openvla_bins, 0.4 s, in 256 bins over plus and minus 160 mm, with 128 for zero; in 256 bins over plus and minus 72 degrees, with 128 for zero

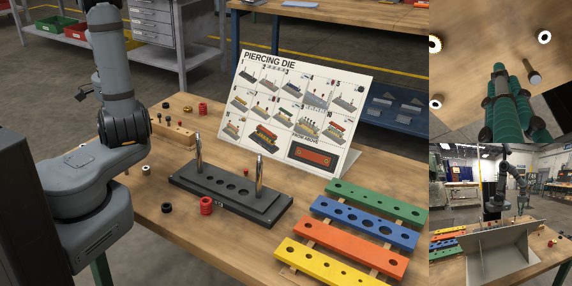R -273 -16 1159, 2 84 54, 93 18 -32, 17. Base. Camera 686, -3 -85 -53

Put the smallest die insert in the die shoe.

175 108 89 128 116 120 19 128 128 128
